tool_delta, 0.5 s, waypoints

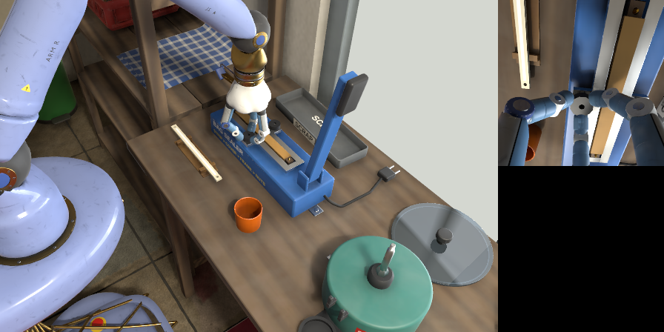R 0 674 732, -1 100 0, 98 1 20, 20, tips 0 -18 146, 16 9 145, -16 9 145. Base. Camera 1562, 0 73 69, 100 0 0

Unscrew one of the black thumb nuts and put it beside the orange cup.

R500500500500501364485t500511495i488492494m514492492 B500500500
